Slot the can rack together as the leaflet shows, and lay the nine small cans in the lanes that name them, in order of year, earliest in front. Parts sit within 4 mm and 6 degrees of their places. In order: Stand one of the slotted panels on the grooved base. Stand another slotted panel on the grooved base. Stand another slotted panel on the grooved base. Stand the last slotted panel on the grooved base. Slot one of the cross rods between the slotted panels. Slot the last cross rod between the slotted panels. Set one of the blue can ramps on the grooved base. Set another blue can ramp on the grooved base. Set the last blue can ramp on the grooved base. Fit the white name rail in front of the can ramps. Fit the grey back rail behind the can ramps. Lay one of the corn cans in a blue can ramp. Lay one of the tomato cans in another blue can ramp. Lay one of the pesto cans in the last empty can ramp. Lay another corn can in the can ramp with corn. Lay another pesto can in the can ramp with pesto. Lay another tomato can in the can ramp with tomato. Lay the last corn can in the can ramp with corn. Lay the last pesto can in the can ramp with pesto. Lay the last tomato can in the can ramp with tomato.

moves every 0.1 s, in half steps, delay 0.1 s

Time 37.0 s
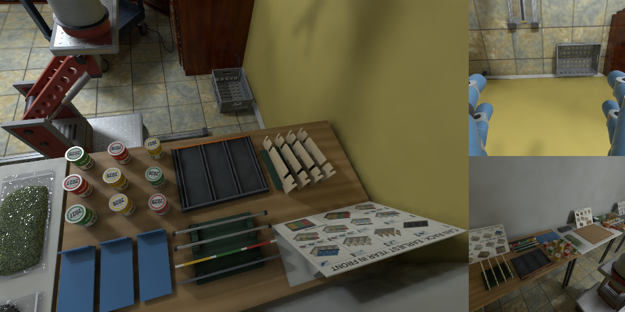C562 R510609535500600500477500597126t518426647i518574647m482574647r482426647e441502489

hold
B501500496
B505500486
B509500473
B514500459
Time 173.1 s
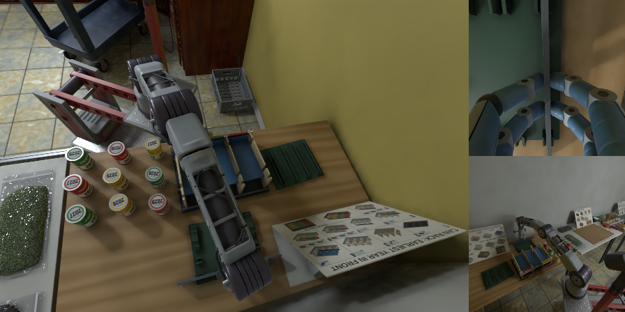C562 R521678248500600501523501403000t518493646i518509646m482509646r482493647e479605332

Rt500525484
hold
R500500500
Rt500524485
R501494502
R500474500
R500454500
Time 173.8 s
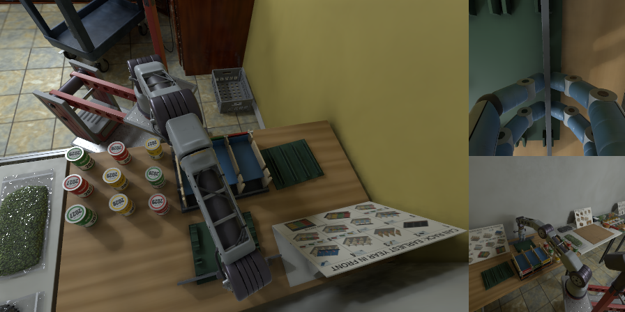C562 R521677248500600501523501403000t518493646i518508646m482508646r482493646e479604332

R500448500
R500454500
R500472500
R500490500
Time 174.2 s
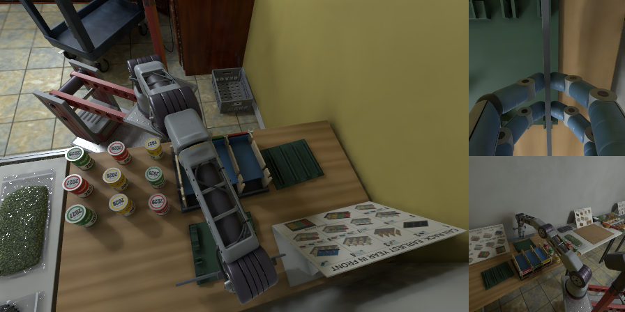C562 R521667248500600500523500403000t518493646i518508646m482508646r482493646e479603333

hold
hold
R498476521
R494452543
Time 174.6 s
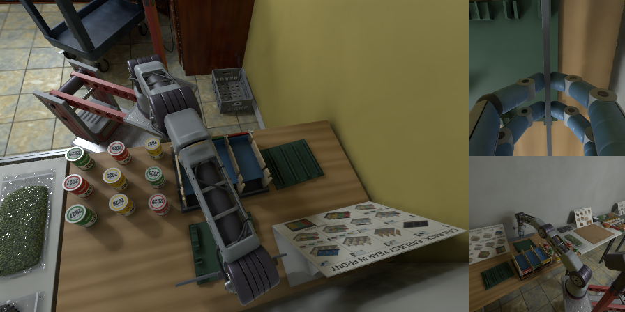C562 R521666249500600501523501403000t518493646i518508646m482508646r482493646e479601334

R493428560500498500500
R492428571
R491432584500498500500
R489446593
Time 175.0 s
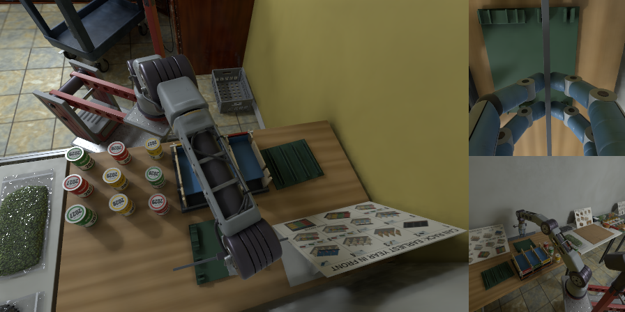C562 R519652263500600500523500403000t518493646i518508646m482508646r482493646e474581348

R490462601
R491476605502498499500
R493490606
R491498607501498502500
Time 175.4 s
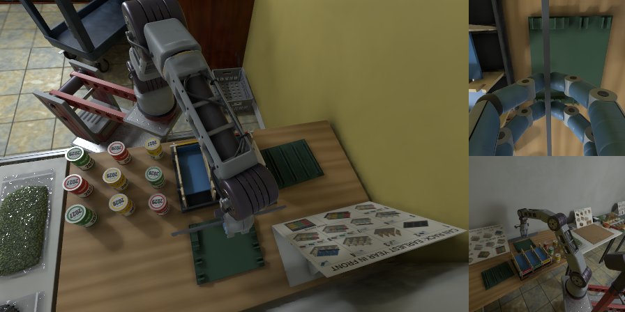C562 R517645285501600500525500403000t518493646i518508646m482508646r482493646e468565367

R493502606501498502500
R497508599502498499500
R506524565502498499500
R512538528
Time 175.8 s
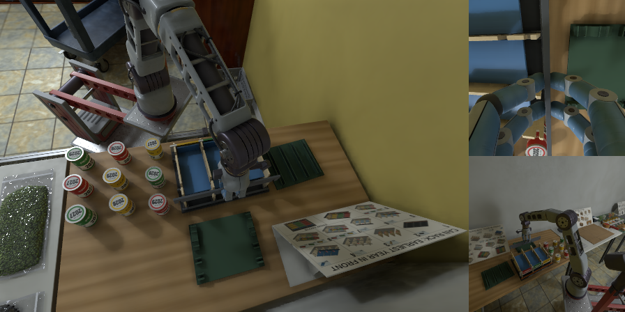C562 R516646306500600500526500403000t518493646i518508646m482508646r482493646e464557380

R510528505
hold
hold
hold
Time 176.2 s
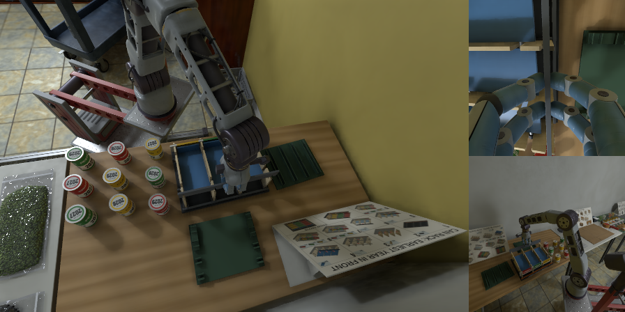C562 R518651308500600501526501404000t518493646i518508646m482508646r482493646e465558380

R499500502498500499500
R498502507496500499500
R497504505
R499508502
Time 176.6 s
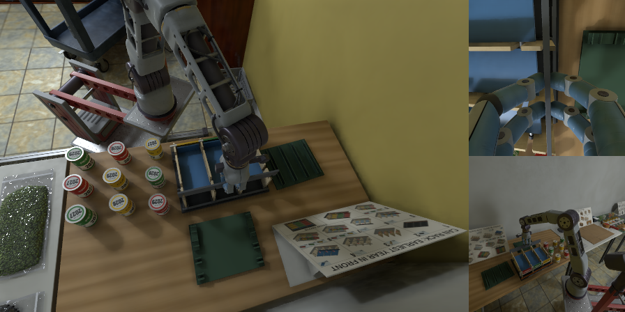C562 R517651309500600499526499404000t518493646i518508646m482508646r482493646e464557381

R500514500
R500522500
R499528498
R499530498
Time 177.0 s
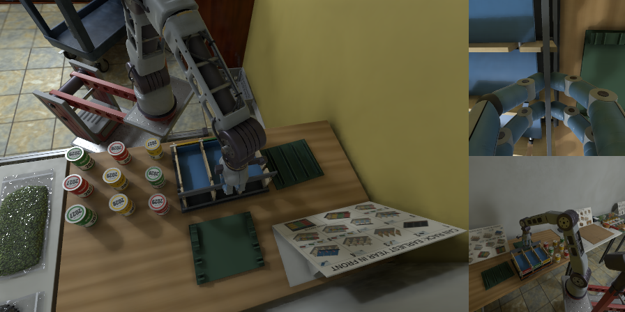C562 R517656308500600499526499404000t518493646i518508646m482509646r482493646e465558380

R500532500
R500530500t500518490i500470482m500471483r500528483
R500520500t500507497i500489495m500489495r500510495
R500508500t500499500i500500501m500500501r500500501
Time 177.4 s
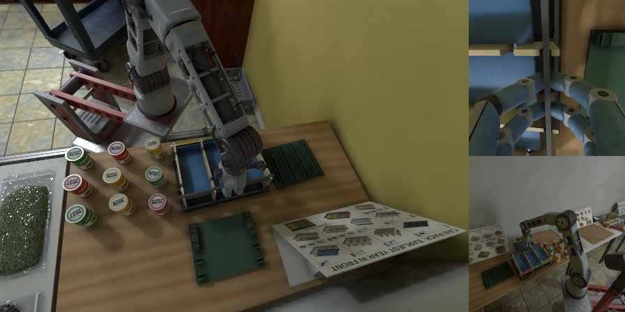C562 R517662308500600499526499404000t518492646i518508646m482509646r482493646e466559378

Ri500501500m500501500r500500499
Rr500500499
Rt500500499i500501499m500501499r500500499
Rt500498499i500502499m500502499r500498499
Rt500493500i500507500m500507500r500492500
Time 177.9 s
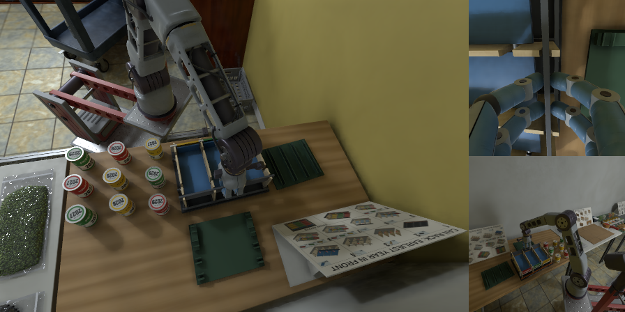C562 R517662308500600499526499404005t518490646i518511646m482511646r482490646e466559378

Rt500490500i500508500m500508500r500490500
Rt500494501i500506501m500505501r500493501
Ri500502500m500502500
hold
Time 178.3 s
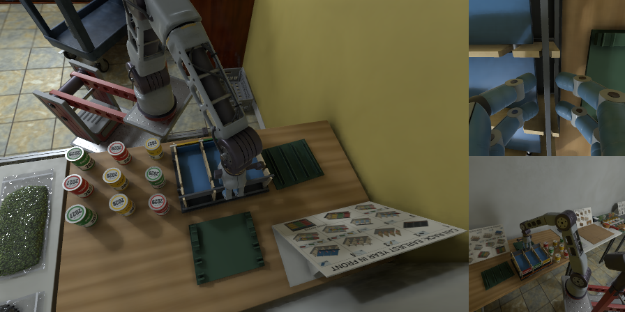C562 R517662308500600499526499404020t518482647i518518646m482518646r482481647e466559378

hold
hold
R501498502
hold
R500498500
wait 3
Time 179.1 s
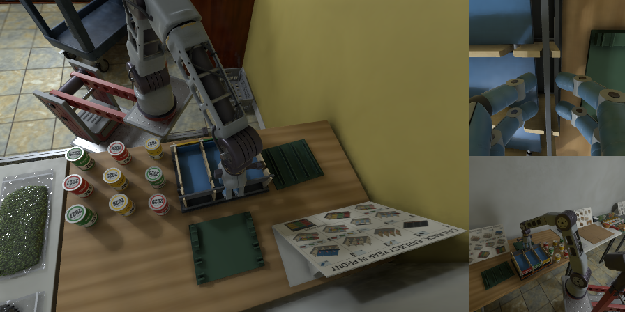C562 R517662309500600499526499404020t518482647i518518646m482518646r482481647e466559378

R491474505501500498500t500497500i500504500m500504500r500497500
R476450511502498493500t500493500i500507500m500507500r500494500
R448444521504496486500t500490500i500510500m500510500r500491500
R423456529509494481500t500489500i500511500m500511500r500489500
R409466537510492476500t500489500i500512500m500512500r500488500
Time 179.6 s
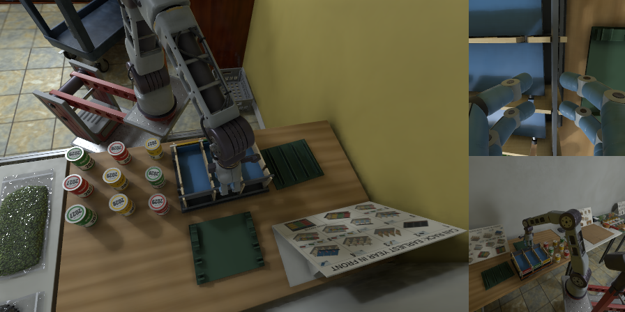C562 R509652312508600502528499404035t518474647i518525647m482525646r482475647e456553386

R407476539510492476500t500489500i500512500m500512500r500488500
R405488540512492476500t500490500i500511500m500511500r500489499
R403502539512492478500m500507500
R403512539510492478500r500496500
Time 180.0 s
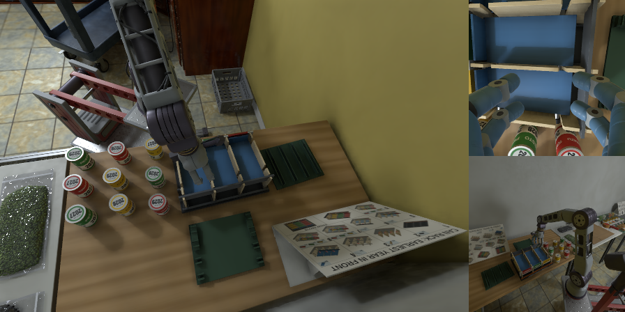C562 R492648319523597509533501406059t518462647i518537647m482537646r482463647e446550395

R405518540510492478500
R407520539510492478500
R407522539510492478500
R407522539510492478500
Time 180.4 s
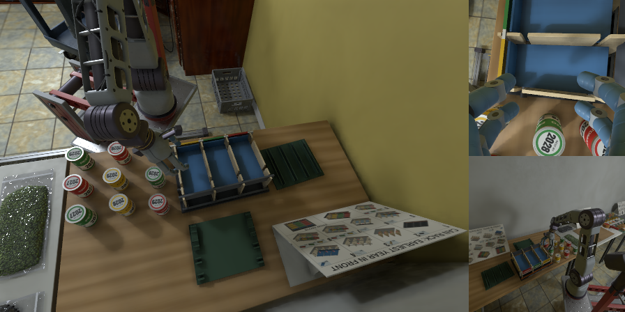C562 R472651328539590518539501408066t518459647i518541647m482540646r482459647e439549399

R407520539510492478500
R407520539510492478500
R411522536510492478500
R423522531510494483500
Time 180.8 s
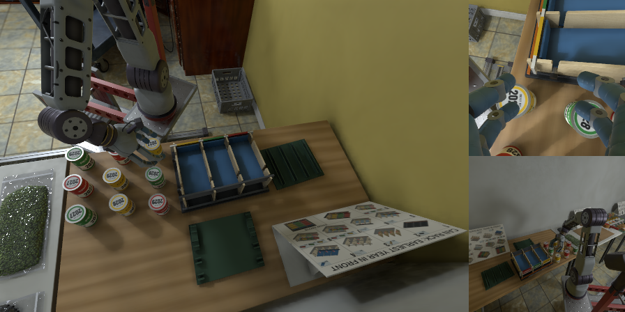C562 R450656338555579527544500410066t518459647i518541647m482541646r482459647e431550394

R440518524509494487500
R467510514
R489504505502498499500
hold
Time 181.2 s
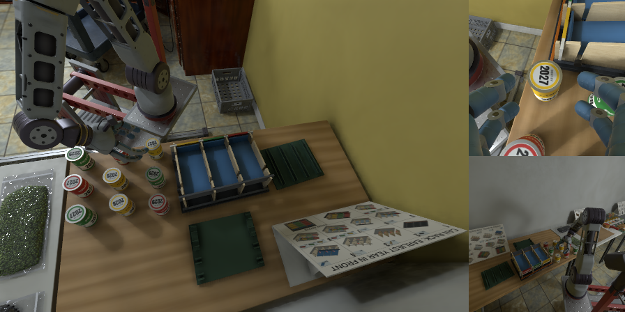C562 R439658342561573532547500412066t518459647i518541647m482541646r482459647e427551389

hold
R510522505
R521546515
R530560518
